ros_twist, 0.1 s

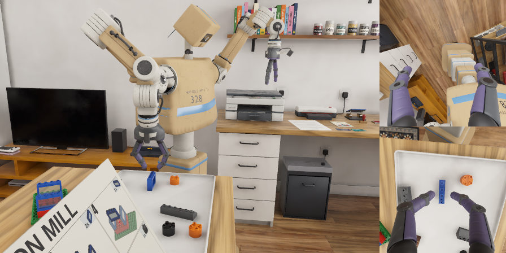R 170 -478 82, -10 22 -97, 91 42 0, 31, tips 0 -24 146, 0 24 146. L 343 222 306, 0 0 -100, 0 -100 0, 126, tips 0 75 146, 0 -74 147. Base. Camera 731 -1225 437, -48 84 -24, 87 50 1

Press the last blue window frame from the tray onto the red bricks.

right_twist: {linear: {x: -0.003, y: 0.003, z: -0.057}, angular: {x: 0.00, y: 0.00, z: 0.00}}
right_gripper: {position: 0.031}
right_thumb: {thumb_x: 0.000, thumb_y: 0.000, thumb_z: 0.000}
right_index: {index_x: 0.000, index_y: 0.000, index_z: 0.000}
left_twist: {linear: {x: 0.000, y: 0.000, z: 0.000}, angular: {x: 0.00, y: 0.00, z: 0.00}}
left_gripper: {position: 0.126}
left_thumb: {thumb_x: 0.000, thumb_y: 0.000, thumb_z: 0.000}
left_index: {index_x: 0.000, index_y: 0.000, index_z: 0.000}
cmd_vel: {linear: {x: 0.000, y: 0.000}, angular: {z: 0.00}}
